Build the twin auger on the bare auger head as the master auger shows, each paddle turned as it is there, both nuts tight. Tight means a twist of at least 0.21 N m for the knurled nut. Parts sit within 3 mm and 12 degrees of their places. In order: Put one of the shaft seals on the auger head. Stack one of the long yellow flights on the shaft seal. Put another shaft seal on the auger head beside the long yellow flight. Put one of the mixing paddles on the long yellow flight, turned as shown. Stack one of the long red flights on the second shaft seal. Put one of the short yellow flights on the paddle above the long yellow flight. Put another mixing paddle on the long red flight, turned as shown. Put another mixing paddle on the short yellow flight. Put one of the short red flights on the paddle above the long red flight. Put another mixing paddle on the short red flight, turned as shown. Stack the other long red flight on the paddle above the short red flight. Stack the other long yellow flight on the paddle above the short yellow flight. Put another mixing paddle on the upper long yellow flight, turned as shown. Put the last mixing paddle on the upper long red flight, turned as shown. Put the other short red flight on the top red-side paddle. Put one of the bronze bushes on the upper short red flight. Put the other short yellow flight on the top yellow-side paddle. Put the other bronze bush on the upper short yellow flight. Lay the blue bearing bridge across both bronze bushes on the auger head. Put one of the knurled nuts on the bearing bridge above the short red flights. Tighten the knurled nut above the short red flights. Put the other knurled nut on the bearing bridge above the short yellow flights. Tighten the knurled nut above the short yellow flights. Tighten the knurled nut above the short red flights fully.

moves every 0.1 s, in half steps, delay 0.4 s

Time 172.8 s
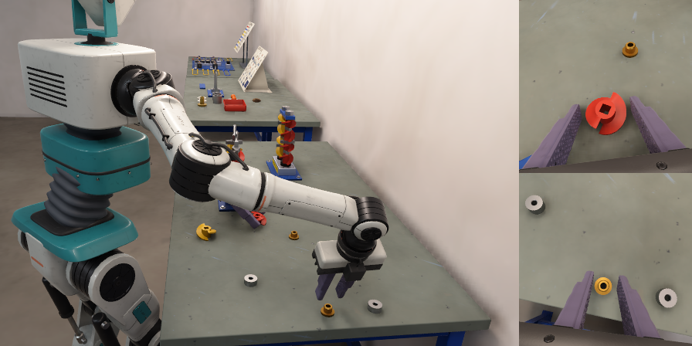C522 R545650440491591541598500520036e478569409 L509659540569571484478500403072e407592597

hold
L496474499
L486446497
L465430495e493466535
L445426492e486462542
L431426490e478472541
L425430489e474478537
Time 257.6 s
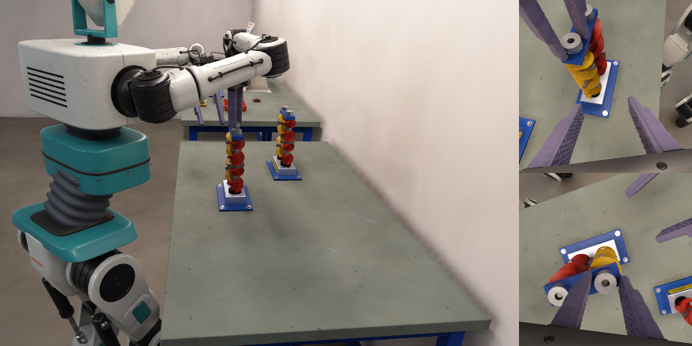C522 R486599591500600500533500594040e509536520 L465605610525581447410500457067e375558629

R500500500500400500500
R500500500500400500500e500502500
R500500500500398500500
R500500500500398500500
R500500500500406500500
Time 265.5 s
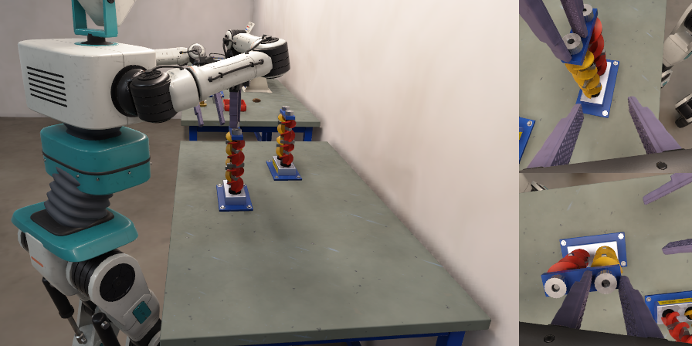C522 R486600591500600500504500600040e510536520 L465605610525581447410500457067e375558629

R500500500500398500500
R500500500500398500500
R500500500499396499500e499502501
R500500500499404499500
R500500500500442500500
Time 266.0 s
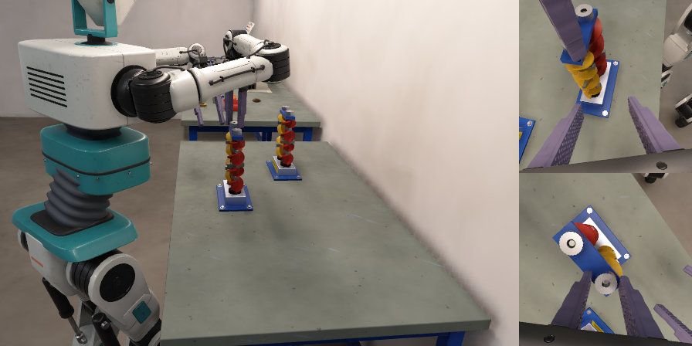C522 R486600591500600501418500557040e510539520 L465605610525581447410500457067e375558629

R501500501500480500500
R501500501
R500500500500500500477
hold
hold
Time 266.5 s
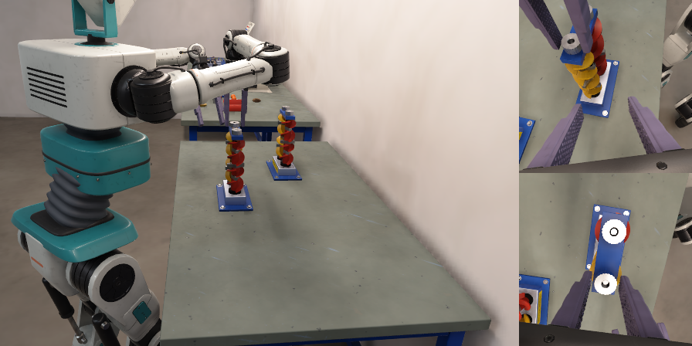C522 R486600591500600500401500485040e510541520 L465605610525581447410500457067e375558629

hold
hold
hold
R501500501500544500500
R501500501500588500500
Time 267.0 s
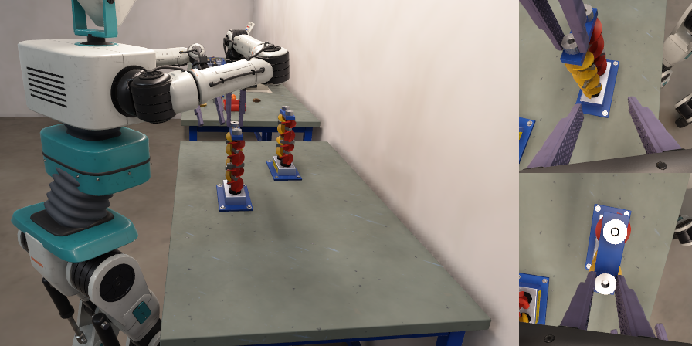C522 R486600591500600500401500485029e510541521 L465605610525581447410500457067e375558629

R501500501501602499500
R501500501500604500500
R501500501500604500500e497486500
R501500501499602499500
R501500501500602500500
R503500500500604500500
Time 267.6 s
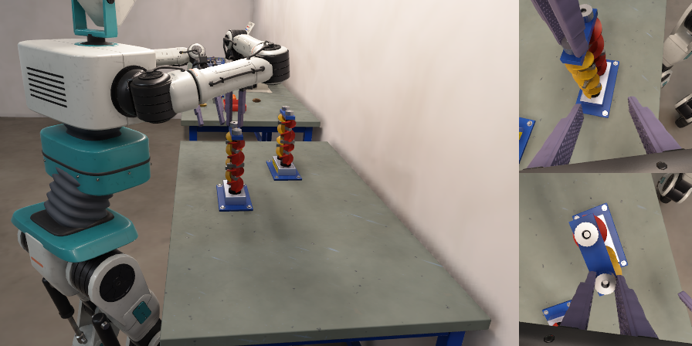C522 R486600591500600500407500536028e510540520 L465605610525581447410500457067e375558629

R503500500499604499500
R503500500499602499500
R503500500499602499500e496484499
R503500500499604499500
R501500499499604499500
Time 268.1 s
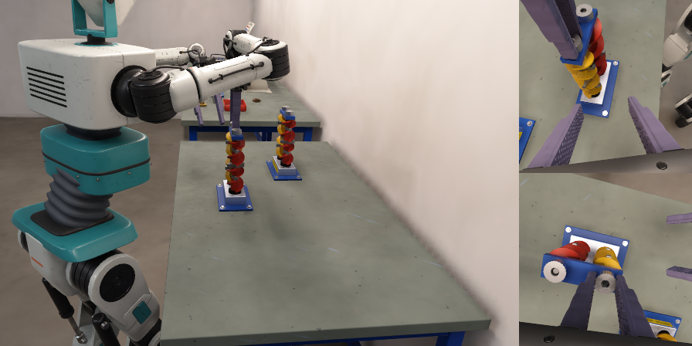C522 R485600591500600500489500599028e510538520 L465605610525581447410500457067e375558629

R501500499499604499500
R501500499499602499500
R501500499499602499500
R501500499500602500500e494482500
R501500499500602500500
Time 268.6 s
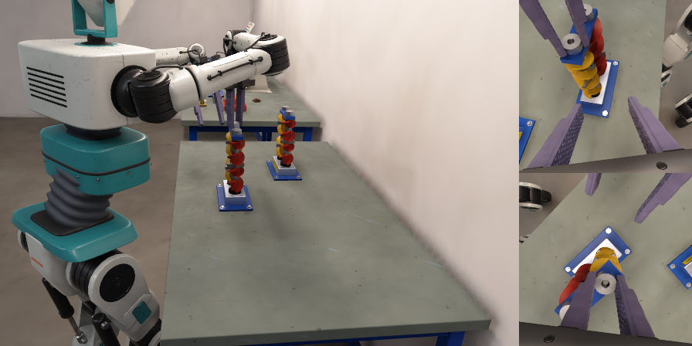C522 R486600591500600500570500572028e509534520 L465605610525581447410500457067e375558629

R501500499500602500500
R501500499499602501500
R500500500499602501500
R500500500500602500500
R500500500500602500500e492480500
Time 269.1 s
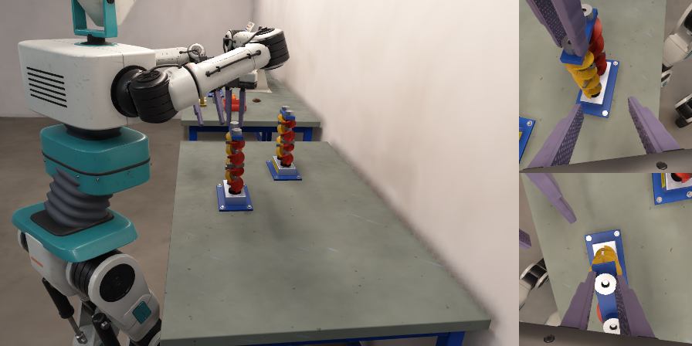C522 R486600591500600500596500472028e508531519 L465605610525581447410500457067e375558629

R500500500500602500500
R500500500500602500500
R500500500500602500500
R500500500499602501500
R500500500499602501500
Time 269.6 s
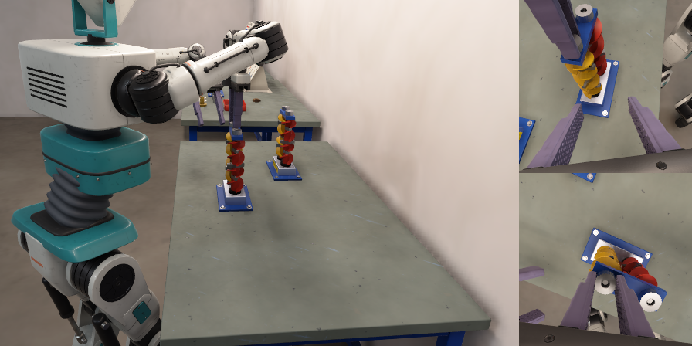C522 R486600591500600500539500408028e507527519 L465605610525581447410500457067e375558629

R500500500500602500500
R500500500499594499512e486478503
R500500500499558499500
R500500500500520500500
hold
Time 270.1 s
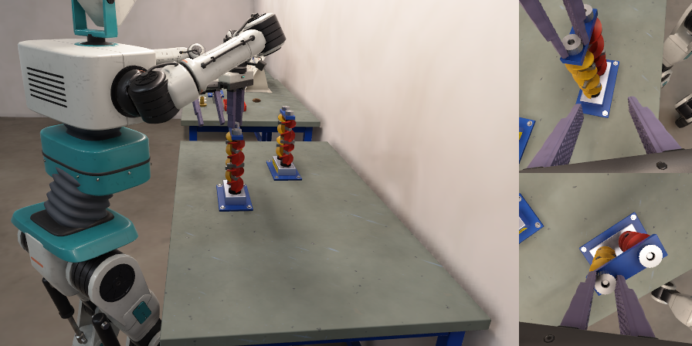C522 R486600591500600501437500423028e505523519 L465605610525581447410500457067e375558629

hold
R500500500
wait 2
R500500500500456500500
R500500500500412500500
R500500500500398500500
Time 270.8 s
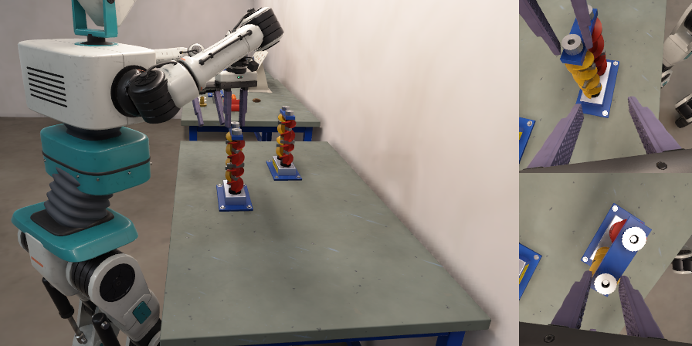C522 R486600591500600501413500450040e503520519 L465605610525581447410500457067e375558629

R500500500500398500500
R500500500500398500500
R500500500500398500500
R500500500500398500500e504510501
R501502501500398500500
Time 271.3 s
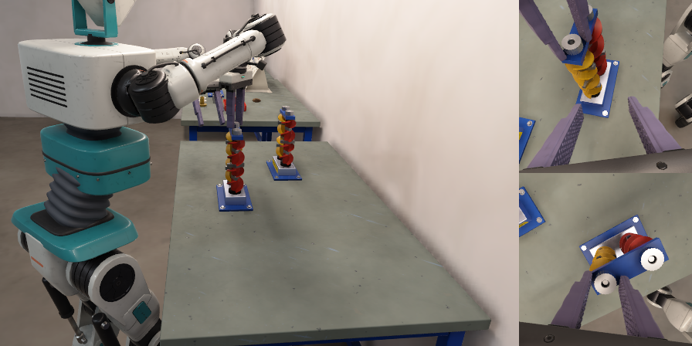C522 R486600591500600500460500408040e505523519 L465605610525581447410500457067e375558629

R500500500500398500500
R500500500500398500500
R500500500501398501500
R501500499501400501500
R500500500500398500500
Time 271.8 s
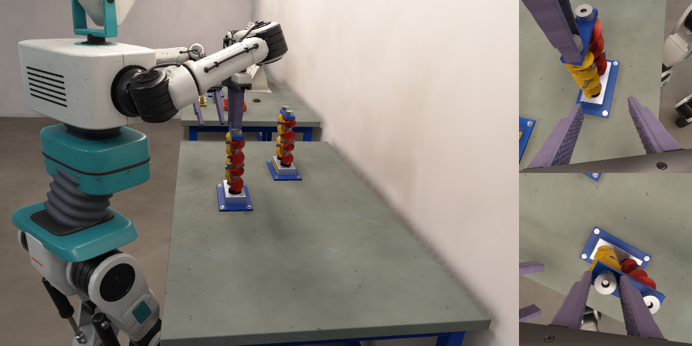C522 R486600591500600499554500416040e507527519 L465605610525581447410500457067e375558629

R500500500501398499500
R499502501500398500500e501508501
R500500500500398500500
R500500500500398500500
R500500500500398500500
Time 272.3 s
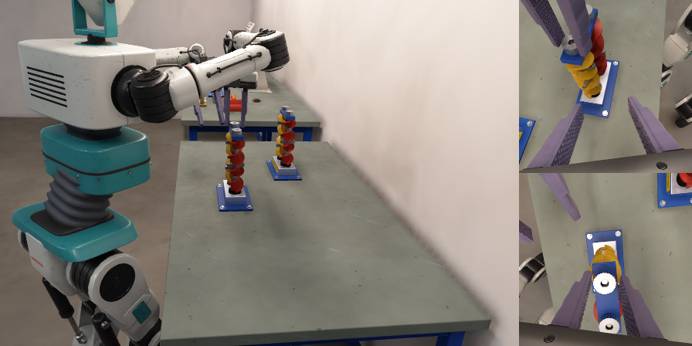C522 R486600591500600500600500499040e508532520 L465605610525581447410500457067e375558629

R500500500500398500500
R500500500500398500500
R501500499500398500500
R500500500500398500500e501504499
R500500500500398500500
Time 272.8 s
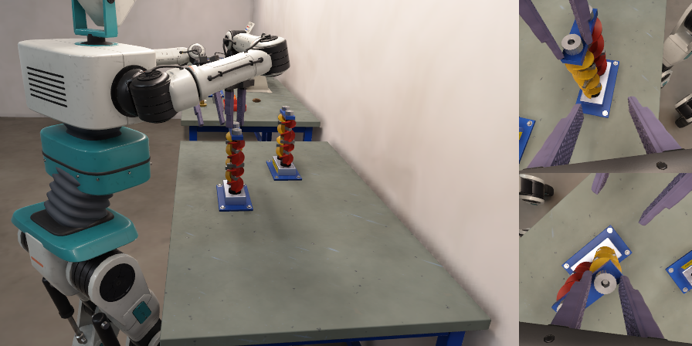C522 R486600591500600500556500583040e509535520 L465605610525581447410500457067e375558629

R500500500500398500500
R500500500500400500500
R500500500500398500500
R500500500500398500500
R500500500500398500500
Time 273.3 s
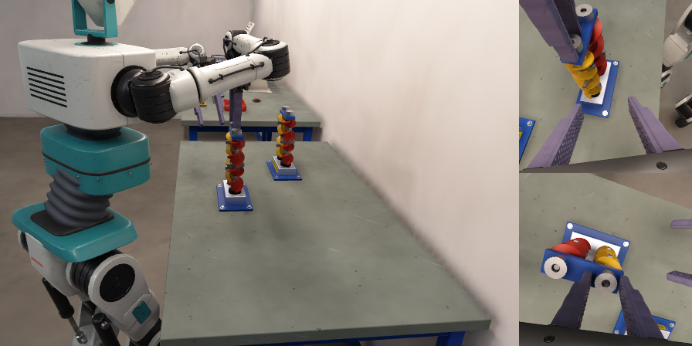C522 R486600591500600500472500596040e510538520 L465605610525581447410500457067e375558629

R500502500499398499500e499502501
R500500500500406500500
R500498500500442500500
hold
hold
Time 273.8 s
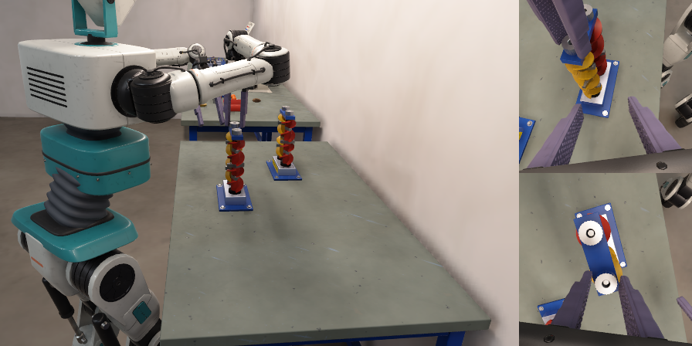C522 R486600591500600500404500530040e510541520 L465605610525581447410500457067e375558629

R499500501500500500477
hold
hold
hold
hold
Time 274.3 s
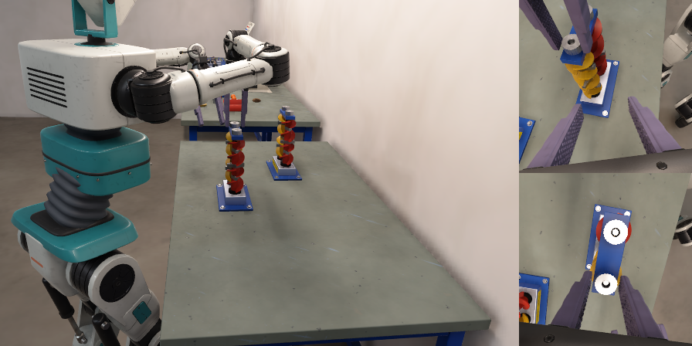C522 R486600591500600500401500485040e510541520 L465605610525581447410500457067e375558629

hold
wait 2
R500500500500544500500
R500500500500588500500
R500500500500600500500
R500500500500602500500
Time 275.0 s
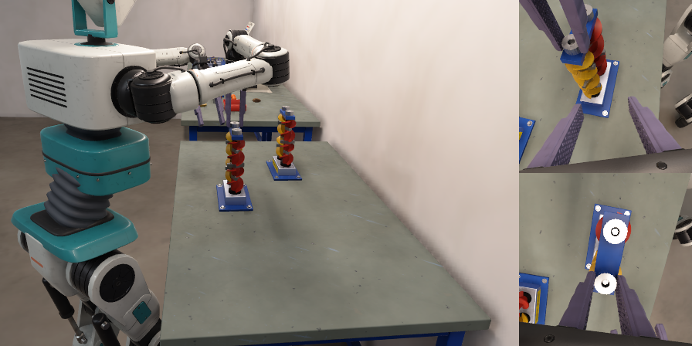C522 R486600591500600500401500484030e510541521 L465605610525581447410500457067e375558629

R500500500499602499500
R501500499499602499500e497486500
R500500500500602500500
R500500500500602500500
R500500500500602500500
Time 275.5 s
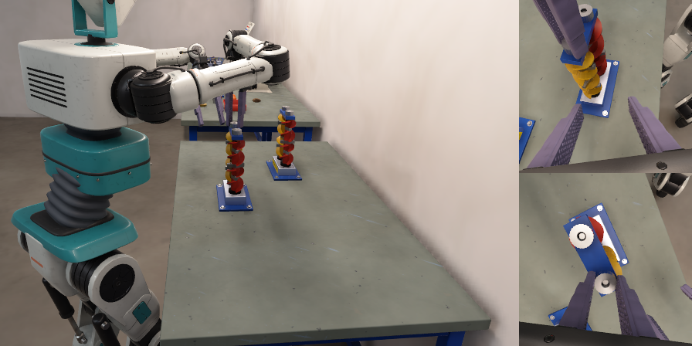C522 R486600591500600500416500554030e510540520 L465605610525581447410500457067e375558629

R500500500500602500500
R501500499499602499500e496484499
R501500499499602499500
R500502500500602500500
R500502500500602500500
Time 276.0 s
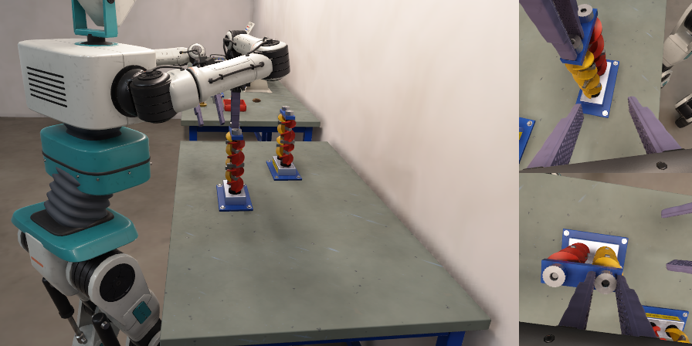C522 R486600591500600500488500599030e510537520 L465605610525581447410500457067e375558629

R500502500500602500500
R500502500500602500500
R500502500500602500500e496484499
R500502500500602500500
R500502500500602500500
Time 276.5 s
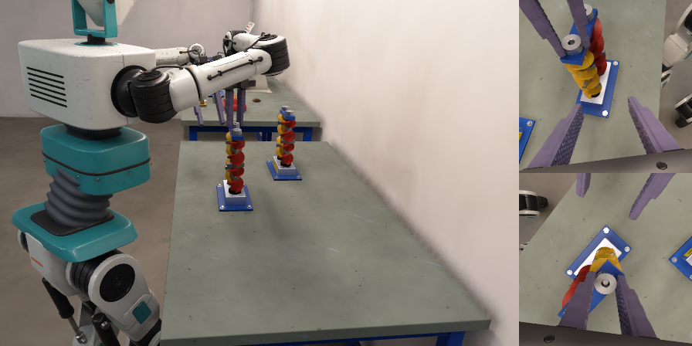C522 R486600591500600500582500557030e509534520 L465605610525581447410500457067e375558629

R500502500499602501500
R500502500499602501500
R500502500500602500500
R500502500500602500500e493480499
R500502500500602500500
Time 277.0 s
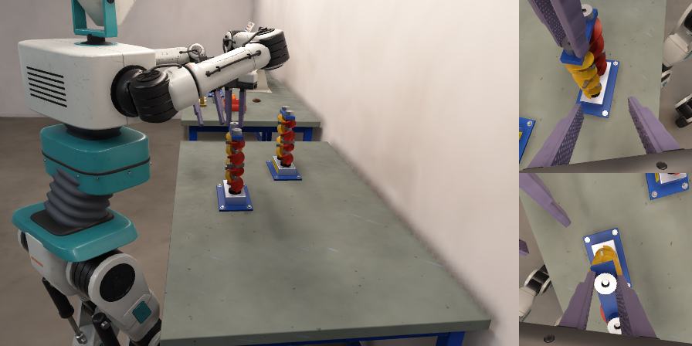C522 R486600591500600500593500463030e508531519 L465605610525581447410500457067e375558629

R500502500500602500500
R500502500500602500500
R500502500500602500500
R500502500500602500500
R500502500500600500500
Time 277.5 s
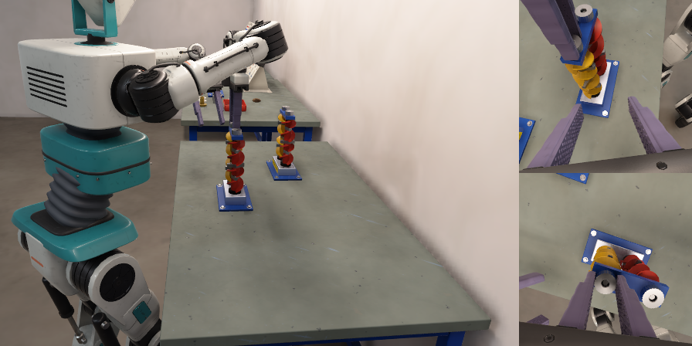C522 R486600591500600500530500405030e506526519 L465605610525581447410500457067e375558629

R500502500500594500510
R500502500500558500500e489484503
R500502500499520501500
R501500501
hold
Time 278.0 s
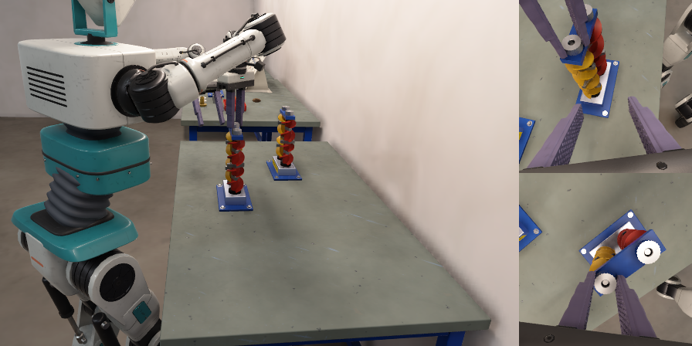C522 R486600591500600501430500428030e504522519 L465605610525581447410500457067e375558629

R500498500
hold
hold
R500500500501454499500
R500500500501410499500
R500500500500396500500
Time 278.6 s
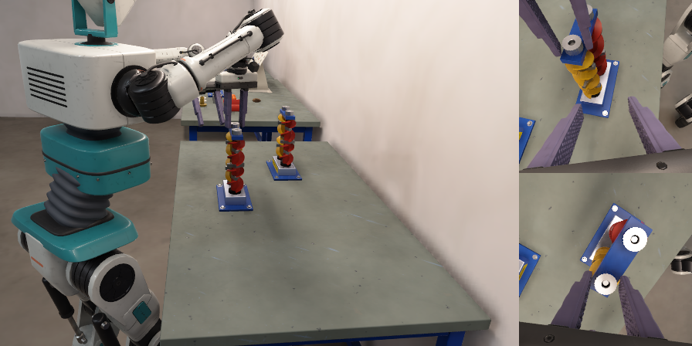C522 R486601591499600500414499449040e503520519 L465605610525581447410500457067e375558629

R500500500500396500500
R500500500500396500500
R500500500500394500500
R501500501500394500500
R500502500500396500500
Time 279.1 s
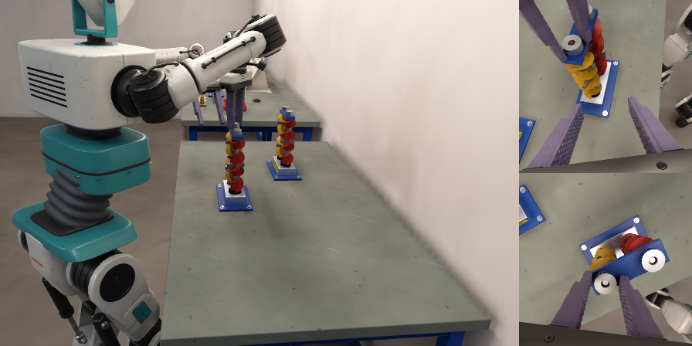C522 R486600591499600500462500408040e505523519 L465605610525581447410500457067e375558629

R501500499501396499500e506512500
R500500500500394500500
R500500500500394500500
R500502500501396501500
R500500500500396500500e503508500
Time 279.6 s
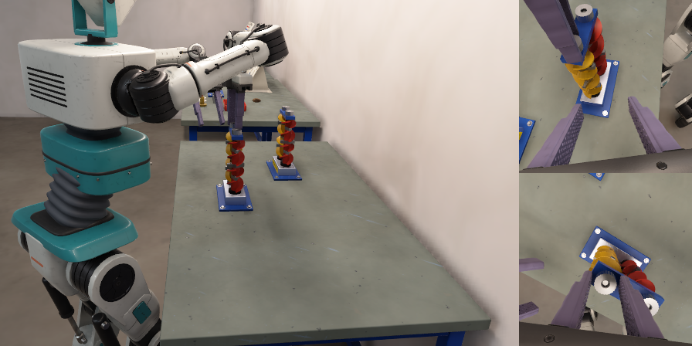C522 R486601591500600500558500419040e507529520 L465605610525581447410500457067e375558629

R500500500500394500500
R500500500500394500500
R500500500500396500500
R500500500500396500500
R500500500500396500500
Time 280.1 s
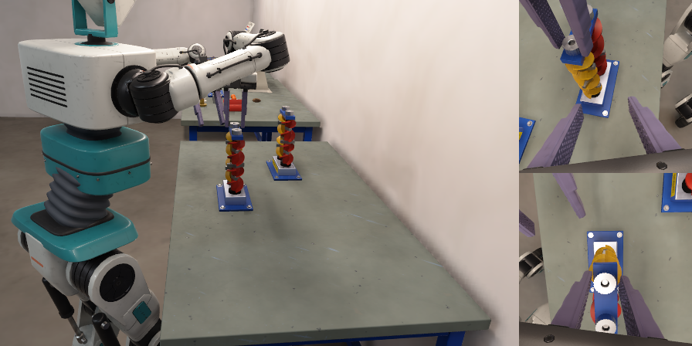C522 R486600591500600500600500507040e508532520 L465605610525581447410500457067e375558629

R500500500500396500500
R500500500500394500500e501506501
R500500500500394500500
R500500500500396500500
R500502500500396500500
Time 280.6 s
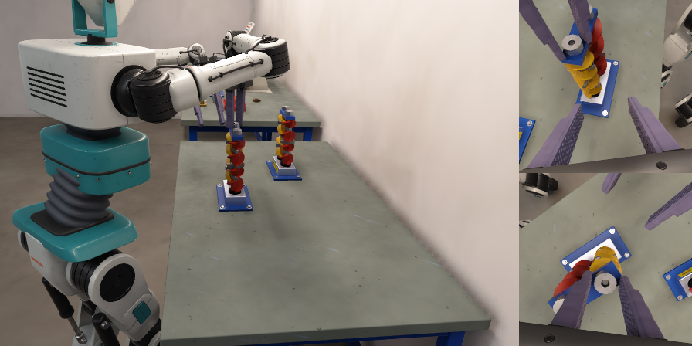C522 R486600591500600500547500588040e509536520 L465605610525581447410500457067e375558629

R500500500500394500500
R500500500500394500500
R500500500500402500500
R500500500500440500500
Re499492499
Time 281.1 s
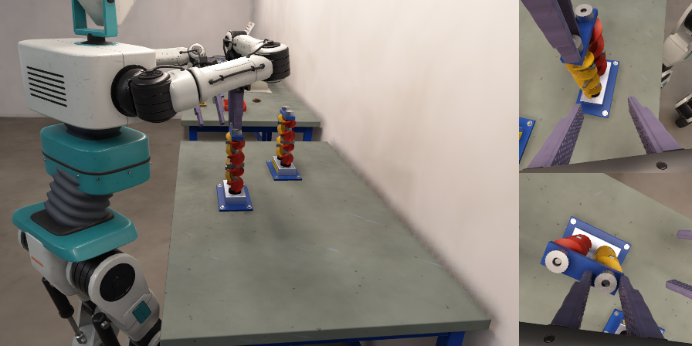C522 R486601591500600501450500587040e510539520 L465605610525581447410500457067e375558629

R500500500
R500500500499500499477
hold
hold
hold
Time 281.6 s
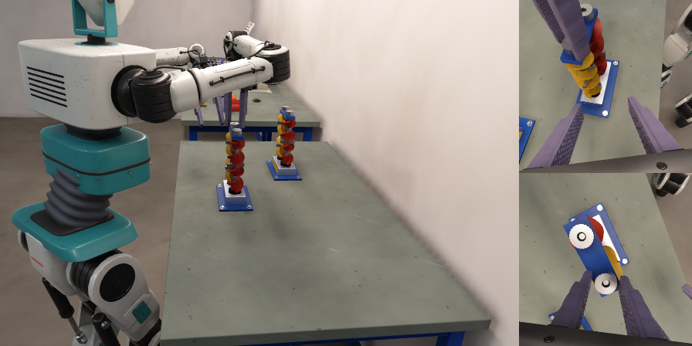C522 R486600591500600501411500546040e510540520 L465605610525581447410500457067e375558629

hold
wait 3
R500500500500546500500
R500500500500594500500
R500500500500608500500
R500500500500606500500
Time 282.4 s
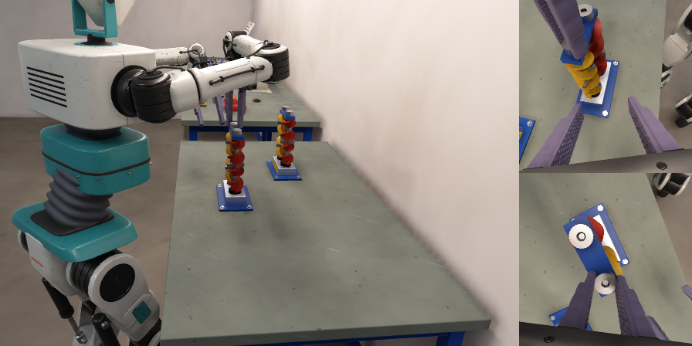C522 R486601591500600500411500545030e510539520 L465605610525581447410500457067e375558629

R501500499500606500500
R501500499500608500500
R500500500500608500500
R500500500500608500500e497484497
R500500500500608500500
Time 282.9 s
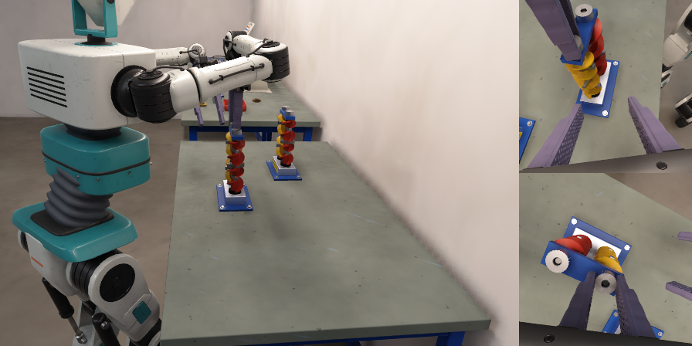C522 R486601591500600500467500594030e510538520 L465605610525581447410500457067e375558629

R500500500499608499500
R500500500499608499500
R500500500500608500500
R500500500500608500500
R500500500500608500500e496482496
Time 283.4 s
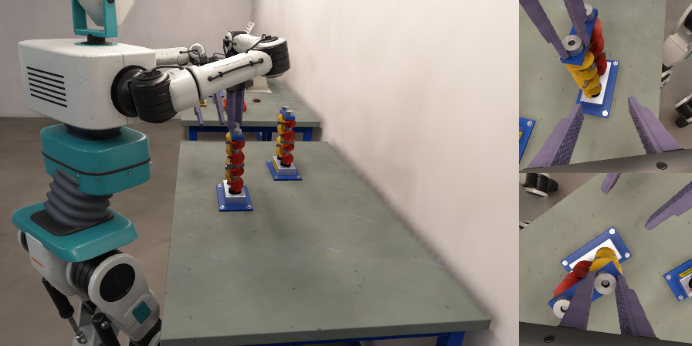C522 R486601591500600500565500576030e509535520 L465605610525581447410500457067e375558629

R500500500500608500500
R500500500500608500500
R500500500500608500500
R500500500500608500500
R500500500500608500500
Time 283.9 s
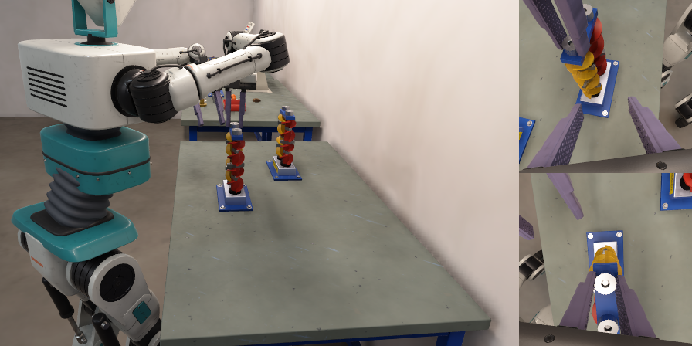C522 R486601591500600500598500483029e508532520 L465605610525581447410500457067e375558629

R500500500500606500500e492478500
R500500500500606500500
R500500500499608501500
R500500500499610501500
R500500500499602499500
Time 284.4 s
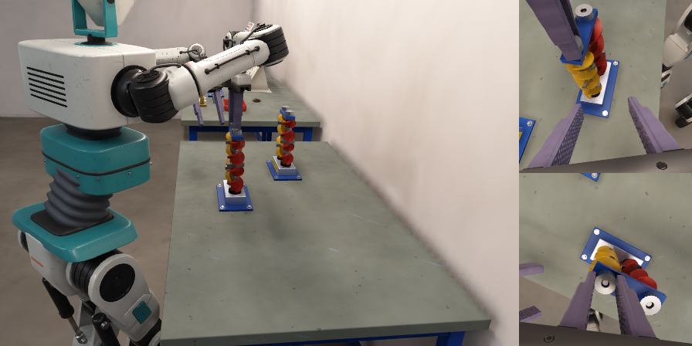C522 R486601591500600500535500406030e507528519 L465605610525581447410500457067e375558629

R500500500499562499500
R500500500500522500500
hold
R500500500500498500500
R500500500500498500500
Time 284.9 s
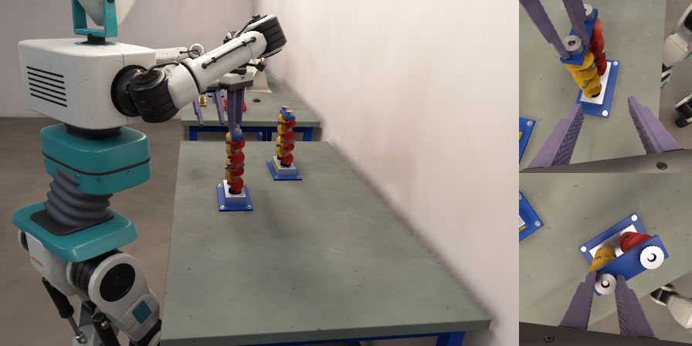C522 R486601591500600500439500421028e505523519 L465605610525581447410500457067e375558629

hold
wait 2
R500500500500516500500
R500500500500532500500
R500500500500536500500
R500500500500534500514
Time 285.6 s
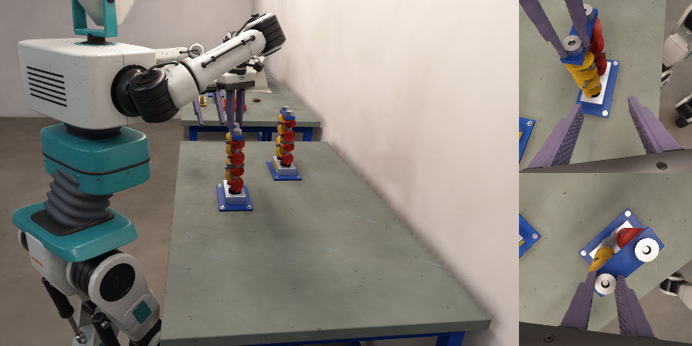C522 R486601591500600500433500426028e505523519 L465605610525581447410500457067e375558629

R500500500500522500500
hold
hold
R500500500500502500500
hold
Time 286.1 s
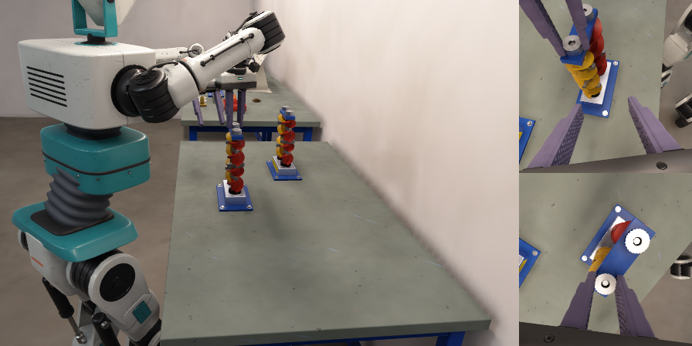C522 R486601591500600500416500446028e504521519 L465605610525581447410500457067e375558629

hold
hold
R500500500500460500500
R500500500500420500500
R501500499500410500500
R500500500500410500500
